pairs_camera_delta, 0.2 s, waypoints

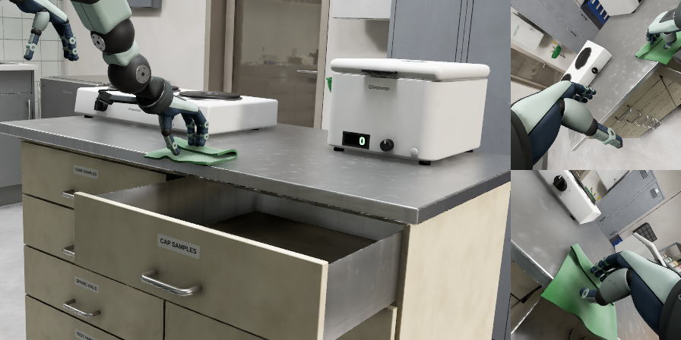R -134 -46 1219, 14 89 42, 60 -42 68, 33, tips 13 18 104, 18 63 105, 4 65 105, -10 64 102. L -384 -217 1227, -5 98 20, -61 13 -78, 81, tips 13 10 103, 18 -89 104, 3 -89 105, -11 -90 102. Camera 388, 5 -98 -20

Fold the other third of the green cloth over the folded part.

R: position x=-2 y=+2 z=-1 rotation rx=+0.9 ry=+0.1 rz=-0.5 grip=-8 thumb thumb_x=+0 thumb_y=+0 thumb_z=+1 index index_x=+0 index_y=-2 index_z=+0 middle middle_x=+0 middle_y=-2 middle_z=+0 ring ring_x=+0 ring_y=-3 ring_z=+0 | L: position x=+0 y=+0 z=+0
